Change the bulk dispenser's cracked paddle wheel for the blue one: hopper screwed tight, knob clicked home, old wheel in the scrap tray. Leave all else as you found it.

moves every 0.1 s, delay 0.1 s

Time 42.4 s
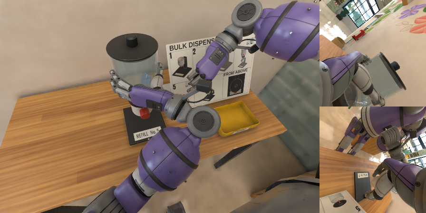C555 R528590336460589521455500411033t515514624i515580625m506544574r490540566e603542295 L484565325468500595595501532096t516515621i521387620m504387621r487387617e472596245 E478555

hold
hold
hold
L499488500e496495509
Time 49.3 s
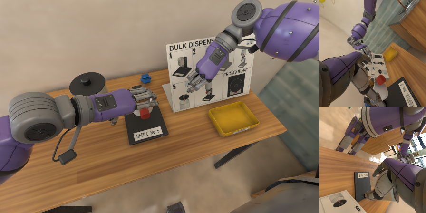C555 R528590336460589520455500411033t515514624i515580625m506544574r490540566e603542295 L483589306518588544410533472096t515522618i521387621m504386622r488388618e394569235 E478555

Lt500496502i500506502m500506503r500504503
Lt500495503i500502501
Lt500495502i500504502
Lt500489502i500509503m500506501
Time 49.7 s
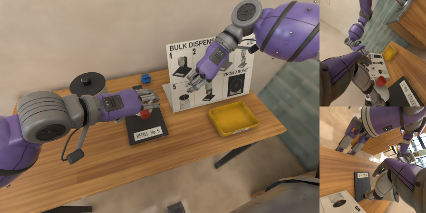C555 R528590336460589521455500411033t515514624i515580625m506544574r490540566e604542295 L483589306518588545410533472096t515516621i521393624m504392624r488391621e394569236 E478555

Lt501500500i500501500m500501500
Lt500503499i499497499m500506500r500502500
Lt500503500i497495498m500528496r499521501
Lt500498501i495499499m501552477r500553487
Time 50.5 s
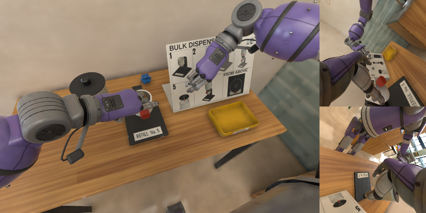C555 R528590336460589521455500411033t515514624i515580625m506544574r490540566e603542295 L483589306518588545410533472072t515512623i515394624m506456580r490460572e394569235 E478555

Lt500501500m500501495r500500494
hold
hold
L503510505t500491502i500502501
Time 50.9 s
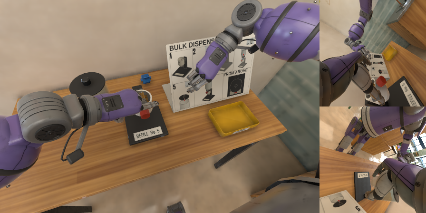C555 R528590336460589521455500411033t515514624i515580625m506544574r490540566e603542295 L483589306518588545410533472072t515513623i515394624m506457575r490460566e394569235 E478555

L505520509t500486502i500508502
L505524511t500487501i500511501e507508504
L505522511t500489500i500512501
L504519509t500491500i500511500
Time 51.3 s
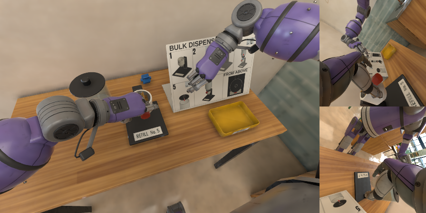C555 R528589336460589520455500411033t515514624i515580625m506544574r490540566e604542295 L485599310518588545410533472052t515498625i515406625m506457575r490460566e398573237 E478555

L503514507t500489500i500512500
L502508504t500494500i500511500
Lt500496500i500504500
Lt500501500i500501500
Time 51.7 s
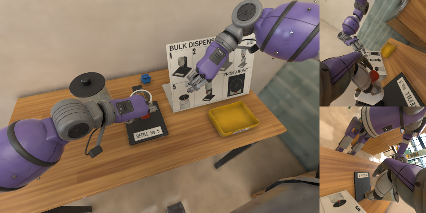C555 R528589336460589521455500411033t515514624i515580625m506544574r490540566e604542295 L486603312518588545410533472037t515489625i515418626m506457575r490460566e399575238 E478555

Lt500493499i500507499m500500498r500500499
Lt500500499i500502500m500500499r501500500
Lt500495500i500506500r500500501
Lt500492500i500509500m500500501r500500501
Lt500489500i500512500
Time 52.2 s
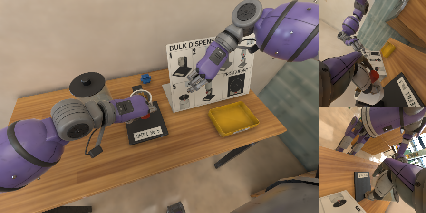C555 R528589336460589521455500411033t515514624i515580625m506544574r490540566e604542295 L486603312518588545410533472030t515485624i515423625m506457574r490460566e399575238 E478555

Lt500489500i500512500
Lt500490500i500504500
Lt500497500i501505499r500500499
Lt501487496i503518494m500500498r500500497
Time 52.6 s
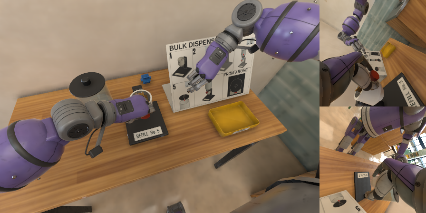C555 R528589336460589521455500411033t515514624i515580625m506544574r490540566e603542295 L486602312518588545410533472016t515474625i515430626m506457574r490460566e399575238 E478555

Lt503474490i505531487m500500497
Lt503468487i506536484m500500497r500500497
L499500500m500500497r500500497
Lt503468487i506536484m500500497r500500497
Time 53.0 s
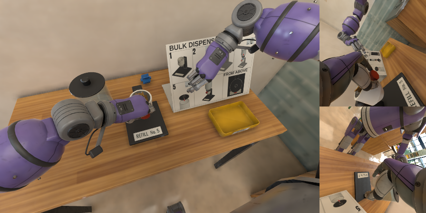C555 R528589336460589520455500411033t515514624i515580625m506544574r490540566e603542295 L486603312518588545410533472014t515473624i515433625m506457571r490460563e399575238 E478555

Li507536484m500500497r500500497
Lm500500497r500500497
hold
Lm500500497r500499497
R496499499500502500500t500504500i500497500
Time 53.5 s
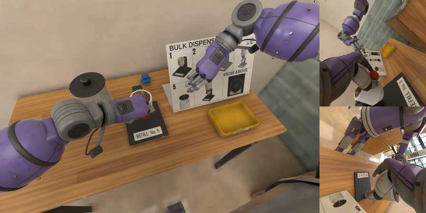C555 R528589336460589521455500411033t515514624i515580625m506544574r490540566e603542295 L486603312518588545410533472013t515473624i515432625m506457567r490460559e399575238 E478555

R477492493501511498500t500506500i500495500 L499499498m500500497
R458484486502521495500 L500499495m500499498r500499499
R448481483502527495500t500504500i500495500e492497509 L501499493
R446482483501528496500i500498500e485498516 L502499491
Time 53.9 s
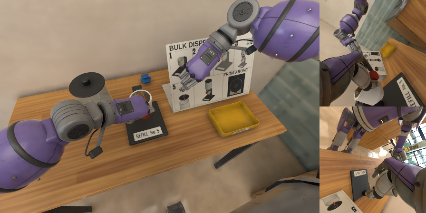C555 R516585332470591530437505423026t515519624i515576625m506544574r490540566e602541297 L486603311517588545410532472014t514473624i515432625m506456564r490458557e399575236 E478555

R446485486499527498500t500511498i501489499m500500498r500500498 L503499488m500499499r500499499
R445488490497526499500t500501500i500499500m500500501r499500500 L505500484e505513487
R442494493493526501500t500509499i501491499m500500499r500500499 L505500482e508518483
R445499496491525503500t500495501i500503501m500500502r500500501 L505500481e509518482
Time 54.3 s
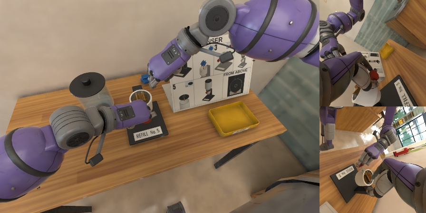C555 R493580327487593535412506454017t515525624i515570625m506543573r490540565e587544309 L488603305518588545410533472015t515473624i515433625m506455563r490457556e401580231 E478555

R467500499495515503500m500500501 L505500482e509515483
R488500500i499505501 L506500483e510515483
R499500500500501501500 L504500489e507509490
L502500496t505467486
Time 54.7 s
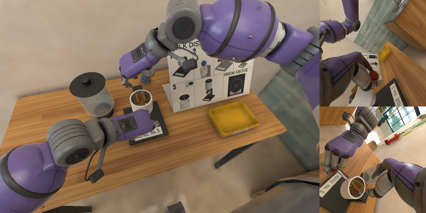C555 R482580326491595531405500470022t515521624i515573626m506543574r490540566e581546313 L490603298518588545410533472015t514473624i515433625m506455563r490457555e405586225 E478555

hold
hold
L500500500
hold
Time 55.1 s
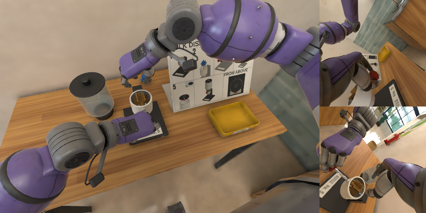C555 R482580326490595531404500470022t515521624i515573626m506543574r490540566e581546312 L491602298518588545410533472015t515473624i515433625m506455563r490457555e405586225 E478555

R501502500
R501511500
R501522500
R501527500
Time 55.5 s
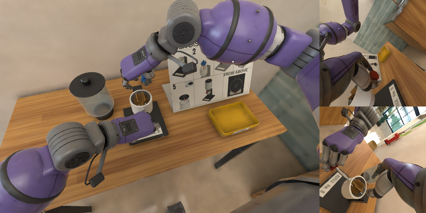C555 R482585326491595531404500470023t515521624i515573626m506543574r490540566e581548312 L491602298518588545410533472015t515473624i515433625m506455563r490457555e405586225 E478555

R500526500
R500522500
R500517500
R500516500
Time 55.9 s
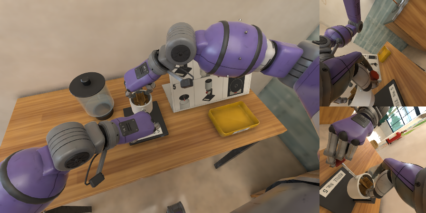C555 R482594326491595531404500470023t515521624i515573626m506543574r490540566e582552310 L491602298518588545410533472015t515473624i515433625m506455563r490457555e405586225 E478555

R500515499t500504500i500496500
R500509500t500509500i500490500
R500503500t500513500i501487500
Rt500504500i500494500
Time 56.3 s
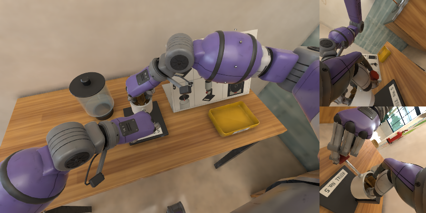C555 R482598326490595531404500470014t515526625i515567626m506543574r490540566e582554309 L490602298518588545410533472015t515473624i515433625m506455563r490457555e405586225 E478555

Rt500506499i500493498m500500499r500500499
Rt501507498i501493498m500500497r500500497
Ri501493498
Rt501506499i501495499m500500497r500500497
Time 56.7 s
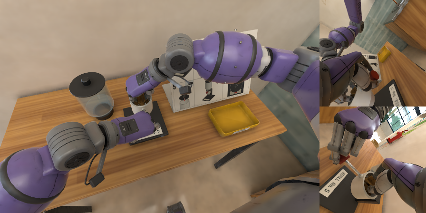C555 R482599326490595531404500470006t515531624i516561625m506543573r490540564e582554309 L491602298518588545410533472015t515473624i515433625m506455563r490457555e405586225 E478555

R500498500t500505499m500500497r500500497
R500490500m500500497
R500479500m500500497r500501498
R500462500
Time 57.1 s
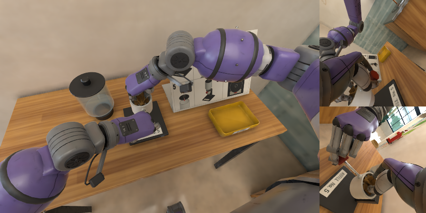C555 R482594326490595531404500470006t515532624i516561625m506544569r490540560e582552310 L491602298518588545410533472015t515473624i515433625m506455563r490457555e405586225 E478555

R500454500m500500497r500501498
R500468500i500494498
Rm500501498r500501499
R500499500i501495499
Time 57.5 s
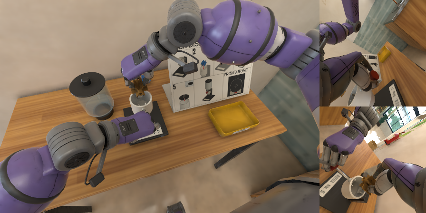C555 R482581326490595531404500470006t515531624i515561625m506544566r490541559e581547312 L491602298518588545410533472015t515473624i515433625m506455563r490457555e405586225 E478555

hold
hold
Ri500495498
R503500501500499500500
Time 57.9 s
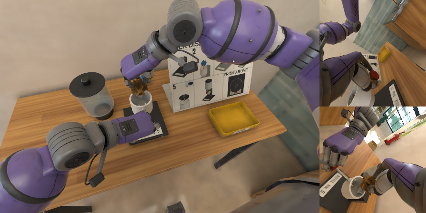C555 R482581326491595531404500470007t515532624i516561626m506545565r490542559e581547312 L491602298518588545410533472015t515473624i515433625m506455563r490457555e405586225 E478555

R522500503501495499500e520491490
R544500505503490498500
R554501505503487498500
R554505504502487498500t501506498i501494498
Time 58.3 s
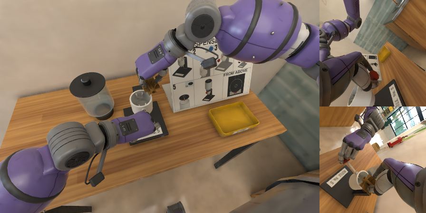C555 R498581328488594533409503458006t515532624i515561625m506545566r490542559e594543304 L490603298518588545410533472015t515473624i515433625m506455563r490457555e405586225 E478555

R552508505502488498500t501507498i501492498m500500499r500500499
R553511504502488497500t501508498i501491498m500500498r500500498
R552514503502488498500t501509497i502490497r500501498
R552518503501488499500t501511497i502489496
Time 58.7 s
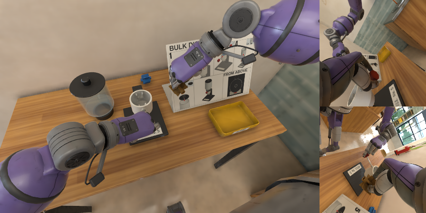C555 R520586330485593534418507443006t515532624i516561625m506545564r490542557e608537291 L490603298518588545410533472015t515473624i515433625m506455563r490457555e405586225 E478555

R550521503500489499500i502489496m500500499r500501499
R549522502499490500500t501509497i501491497
R548524502499491500500t500505499i500495499
R548526502499491501500t500504499i500496499
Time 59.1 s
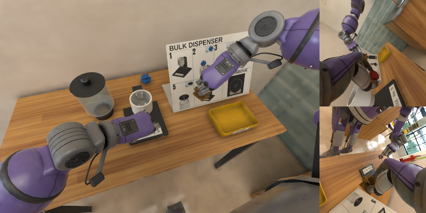C555 R542596331479593530428506431005t515532624i516561625m506545563r490543556e614532282 L490603298518588545410533472015t515473624i515433625m506455563r490457555e405586225 E478555

R547528501498491501500m500500501r500499501
R545529500498492500500m500500502r500499502
R545532500498492500500
R544533500498492501500i501494498
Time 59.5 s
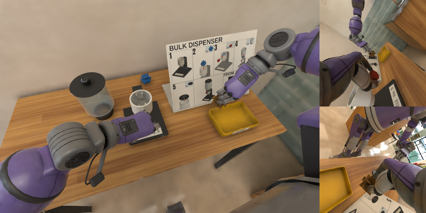C555 R562608331474593524437503422006t515532624i515562625m506545564r490542558e615532281 L490603298518588545410533472015t515473624i515433625m506455563r490457555e405586225 E478555

R543533500498492501500m500500501
R540531500498493500500t501506499i501493498
R524518500t501507498i501492498m500500499r500500499
R508506500t501509498i501491498 Li507535485
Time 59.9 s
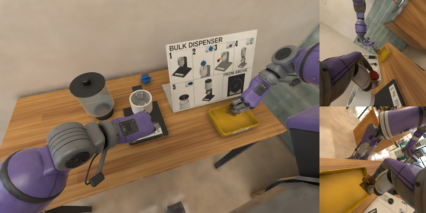C555 R577620331470594519444499417006t515532624i516561625m506544565r490542558e613537283 L490603298518588545410533472015t515473624i515433625m506455563r490457555e405586225 E478555

Rt500507498i501492498m500501498r500501498
Rt500503499i501495498r500500499
Rm500500501r500500501
Ri501495499m500499502
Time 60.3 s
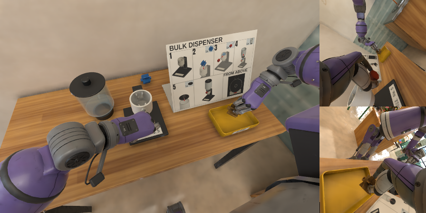C555 R577620331471594519444500417006t515532624i516561625m507545563r490543556e613537283 L490603298518588545410533472015t515473624i515433625m506455563r490457555e405586225 E478555

R500503500t501504499
R500518499
R500533499500502500500 Lt504468487i506534485
R499530500
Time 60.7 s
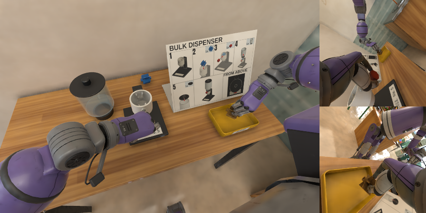C555 R578628330471594520443500418006t516532624i516561625m507544565r490543558e611541285 L490603298518588545410533472015t515473624i515433625m506455563r490457555e405586225 E478555

R499520500i500496499e495508506
R500509500t500501500i500499500
Rt500499500i500501500
Rt500498500i500501500 Lt505467486i505535484
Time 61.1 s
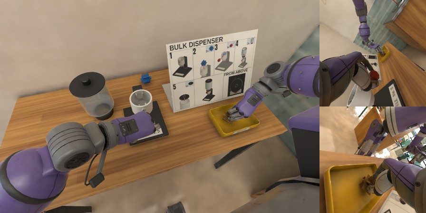C555 R578633330471594520443500418007t515531624i516562626m507544565r490543558e610543286 L491602298518588545410533472015t515473624i517433625m506455563r490457555e405586225 E478555

Rt500498500i500502500
Rt500497500i500503500
Rt500494500i500507500m500500501r500499501
Rt500489500i500512500m500500502r500498504
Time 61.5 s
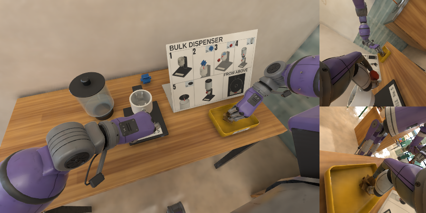C555 R578633330471594520443500418011t515528624i516564626m507544565r490543558e610543286 L491602298518588545410533472015t515473624i515433625m506455563r490457555e405586225 E478555

Rr500498506
Rm500500506 Lt504468487i506534485
Rm500500506r500500504
Ri499501500m500500506
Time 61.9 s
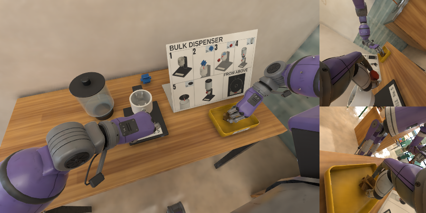C555 R578633330471594520443500418026t515519624i516576626m507544571r490540564e610543286 L491602298518588545410533472015t516473624i516433625m506455563r490457555e405586225 E478555

Rr500500502
hold
Lt504467486i504535484
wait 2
R500484500i500498500
R500467500t500505500i501493499m500500499r500500499
